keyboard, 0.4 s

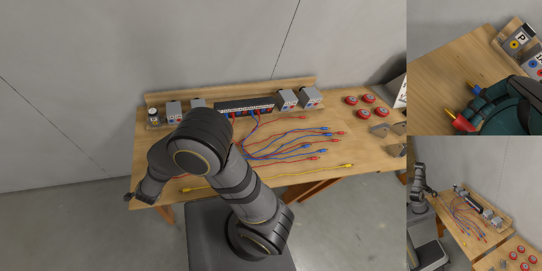R -196 690 268, -6 100 2, -15 -3 99, 13, tips 13 25 104, 20 51 105, 5 51 105. Base. Head -9 55. Camera 1553, 0 82 58, 100 0 0

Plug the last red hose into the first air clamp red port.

> d2 r33 w8 e8 x13 thumb 1 6 -2 index 0 -2 -1 middle 0 -3 -1
